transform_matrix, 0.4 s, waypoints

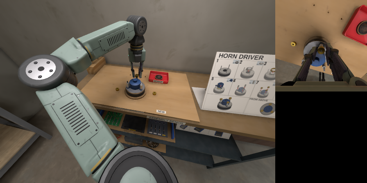R 714 14 115, 0 0 -100, 19 -98 0, 27. Base. Camera 238 1 437, 71 1 -70, 2 -100 0
matrix: 0.981 0.194 -0.003 0.714 0.194 -0.981 0.000 0.014 -0.003 -0.001 -1.000 0.115; gripper: 0.027
base: 0.000 0.000 0.000

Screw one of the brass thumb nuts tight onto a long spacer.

matrix: 0.483 0.876 -0.002 0.715 0.876 -0.483 -0.002 0.014 -0.003 -0.001 -1.000 0.115
